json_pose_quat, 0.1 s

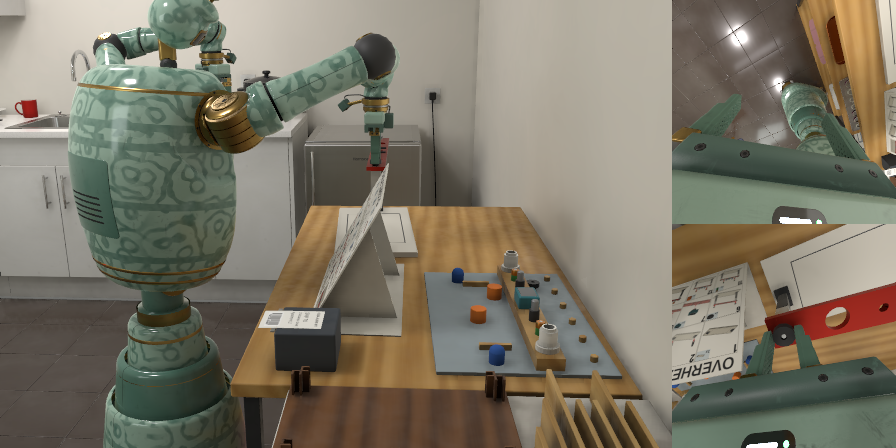R 524 -209 264, 0 0 -100, 80 60 0, 29. L 393 295 369, 0 0 -100, 0 -100 0, 110. Base. Camera -787 -1381 609, 68 68 -28, 71 -71 -2
{"right": {"position": [0.524, -0.209, 0.264], "rotation": [0.002, 0.447, 0.894, 0.001], "gripper": 0.029}, "left": {"position": [0.393, 0.295, 0.369], "rotation": [0.002, 1.000, 0.000, 0.001], "gripper": 0.110}, "base": [0.000, 0.000, 0.000]}

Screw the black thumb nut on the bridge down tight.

{"right": {"position": [0.525, -0.210, 0.258], "rotation": [-0.001, 0.456, 0.890, 0.000], "gripper": 0.000}, "left": {"position": [0.394, 0.295, 0.369]}}
